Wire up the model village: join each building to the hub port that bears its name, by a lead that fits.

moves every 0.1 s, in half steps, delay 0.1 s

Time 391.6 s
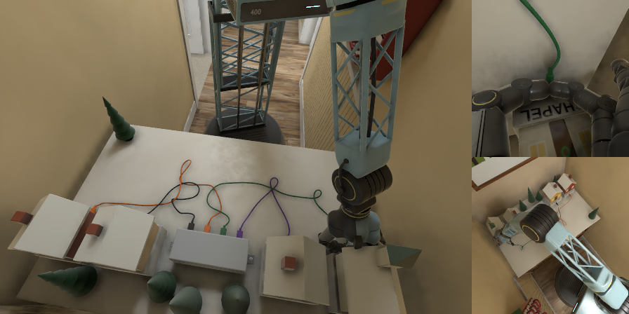C557 R582663275522592467596473488000t500488657i530594677m500506659r470594677e535506359

Rr500501500
Rt500504498r500501500
R503502503500500506500t500501499i500508497m500497498r500508496
R506504506501502513500t500496500i500520489m500505500r500519490
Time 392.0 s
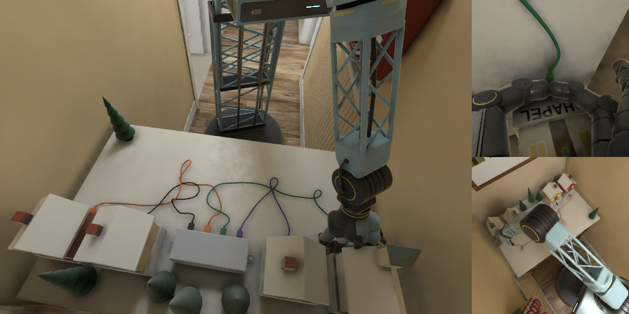C557 R582663275522592467596473488000t500488657i530595676m500506659r470595676e535506359

R510510504503504517500t500492501i500522487m500511501r500522486
R510514504503504520500i500518488r500520486
R510516502503504514500t500494501i500509493r500515488
R514516500501502510500t500503501i500515488m500498501
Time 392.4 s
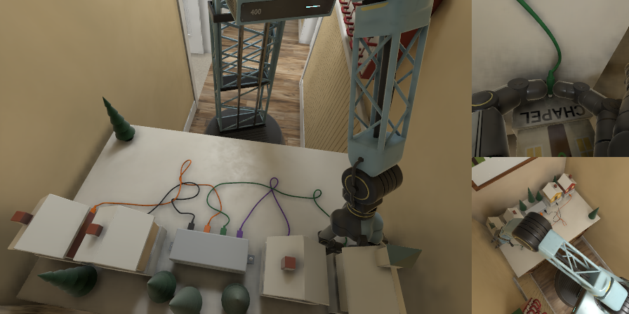C557 R581665276512594468597482486009t500483657i530611668m500515660r470614666e547506361

R518514499t500506500i500512490m500495500
R521510499t500506500m500500499r500508493
Rt500505500m500502500
R523508500t500503497i500508494m500492496r500506495
